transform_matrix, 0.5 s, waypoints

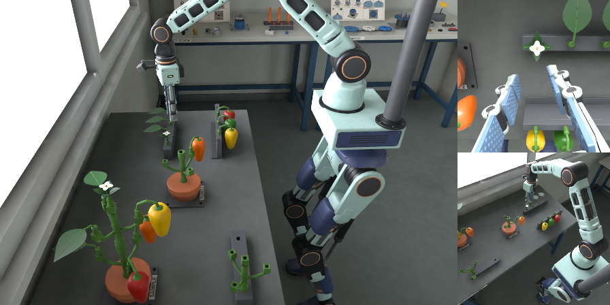R 604 -53 190, -1 0 -100, 27 -96 -1, 40. Base. Camera 473 1094 821, -5 -82 -58, -100 6 0
matrix: 0.964 0.265 -0.010 0.604 0.265 -0.964 0.005 -0.053 -0.009 -0.007 -1.000 0.190; gripper: 0.040
base: 0.000 0.000 0.000

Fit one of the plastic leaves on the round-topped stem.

matrix: 1.000 -0.004 -0.018 0.632 -0.004 -1.000 0.001 -0.128 -0.018 -0.001 -1.000 0.109
